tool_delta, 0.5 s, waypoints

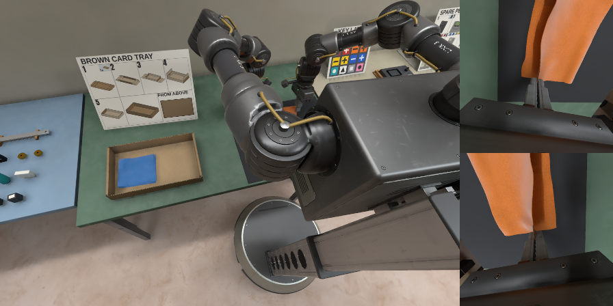R 352 775 673, 5 98 -20, -23 21 95, 2. L 122 772 634, 6 98 -20, 23 -21 -95, 2. Base. Camera 1606, 4 88 48, 100 -4 0

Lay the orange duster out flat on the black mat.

R500522520506499500499 L501475523494499500498 B500500500
